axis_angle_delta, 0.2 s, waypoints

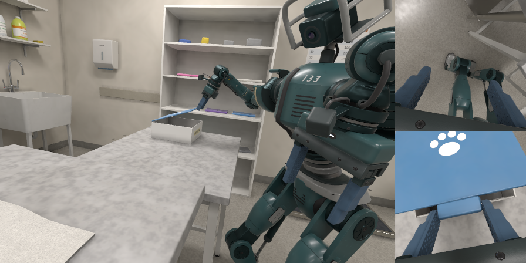R 306 -470 1037, 38 -20 -90, -46 -89 0, 60. L 304 329 1017, 4 -18 -98, 17 -97 18, 80. Base. Camera 558 571 1177, -22 -94 -25, -97 21 9

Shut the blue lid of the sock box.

right position: -1.0 0.6 -3.7; rotation: 0.47 0.88 0.00 2.7; gripper: 5.7
left position: 0.0 0.0 0.0
base: 0.0 0.0 0.0
